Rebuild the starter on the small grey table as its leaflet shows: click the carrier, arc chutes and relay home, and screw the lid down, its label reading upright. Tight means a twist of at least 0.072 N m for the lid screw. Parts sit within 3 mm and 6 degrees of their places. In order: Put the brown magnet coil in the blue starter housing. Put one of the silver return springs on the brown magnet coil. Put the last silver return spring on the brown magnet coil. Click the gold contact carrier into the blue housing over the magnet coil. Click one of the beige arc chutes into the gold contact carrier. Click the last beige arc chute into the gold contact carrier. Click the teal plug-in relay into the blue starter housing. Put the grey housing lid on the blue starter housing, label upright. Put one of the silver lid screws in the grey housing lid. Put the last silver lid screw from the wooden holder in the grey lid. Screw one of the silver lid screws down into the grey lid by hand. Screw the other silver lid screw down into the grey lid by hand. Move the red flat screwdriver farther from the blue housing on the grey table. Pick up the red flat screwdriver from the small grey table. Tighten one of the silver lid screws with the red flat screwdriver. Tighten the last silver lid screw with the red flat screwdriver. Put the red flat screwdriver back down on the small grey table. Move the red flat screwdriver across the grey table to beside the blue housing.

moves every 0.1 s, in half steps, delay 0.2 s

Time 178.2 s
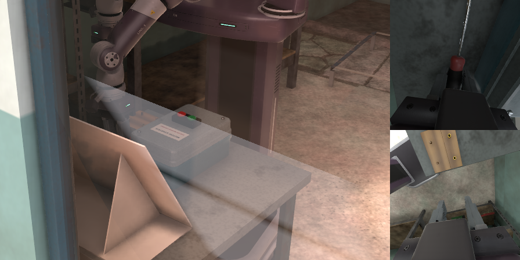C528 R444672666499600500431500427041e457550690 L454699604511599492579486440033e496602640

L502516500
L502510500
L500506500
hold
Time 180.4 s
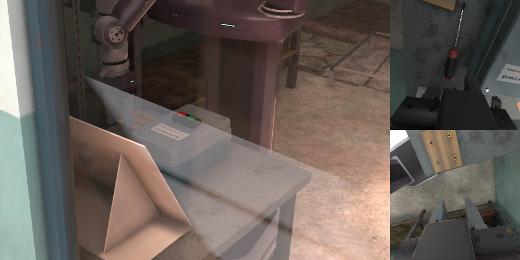C528 R444672666500600500431500427041e457551690 L456681606508600493582490444044e498587642

L522412530509488507500
R502498500 L517436521507492505500
L512456514504494503500
L507478507
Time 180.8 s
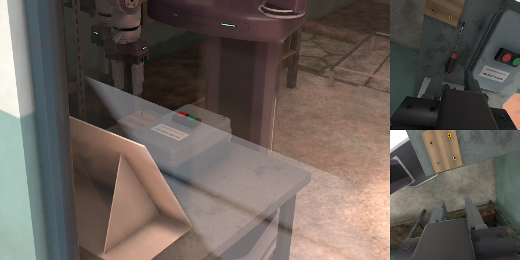C528 R444672666500600500431500428041e457551690 L461661613501600499587499451044e508565647

L503492505502498500500
hold
hold
hold
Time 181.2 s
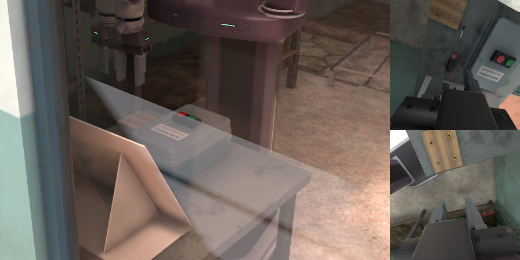C528 R444672666500600500431500428041e457551690 L461659614500600500588500452044e509563647

hold
hold
hold
hold
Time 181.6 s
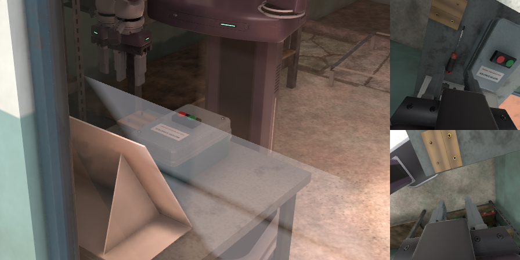C528 R444672666500600500431500428041e457551690 L461659614500600500588500452044e509563647

hold
hold
hold
hold
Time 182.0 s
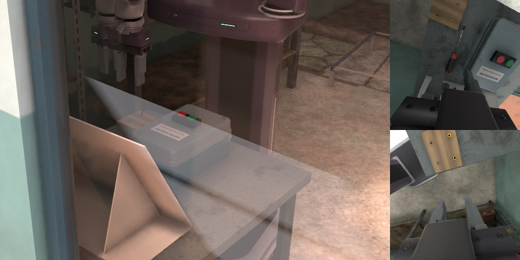C528 R444672666500600500431500428041e457551690 L461659614500600500588500452044e509563647

done
